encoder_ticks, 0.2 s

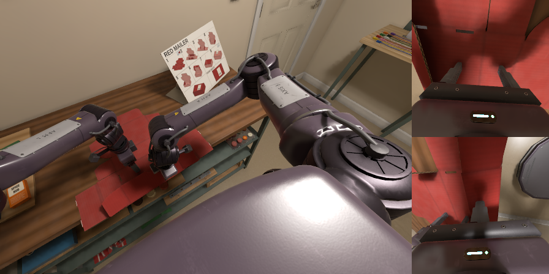R joints 78 29 -107 109 -60 -33 71, 427 -46 903, 31 12 -94, -95 -3 -31, 0. L joints 81 6 -111 58 -66 4 57, 544 47 875, 0 0 -100, 100 4 0, 85. Torso joints 821. Base. Head -34 56. Camera 107 -41 1520, 47 -31 -83, -56 -83 0
2941,2382,832,3288,1368,1678,2852,0,2975,2122,780,2712,1292,2096,2691,85,821,0,0,2048,1662,2682

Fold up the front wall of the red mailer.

2931,2376,828,3249,1394,1693,2817,0,2961,2113,772,2691,1304,2099,2682,86,819,0,0,2048,1662,2682
